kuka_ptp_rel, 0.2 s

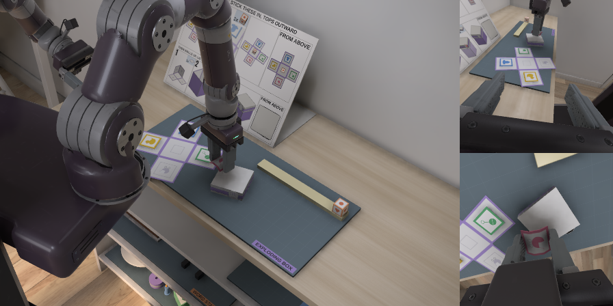R joints 2 42 39 87 -2 12 22, 419 -203 878, 0 -1 -100, -37 -93 1, 40. L joints 24 76 28 43 -128 -90 -152, 469 178 941, -15 -93 -34, -99 15 1, 94. Torso joints 831. Base. Camera -425 -655 1816, 64 33 -69, 47 -88 1

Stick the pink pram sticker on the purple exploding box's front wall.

R: PTP_REL {A1 -8.19, A2 -1.14, A3 0.76, A4 1.94, A5 0.25, A6 -1.88, A7 28.37}
R: GRIP(39.6)
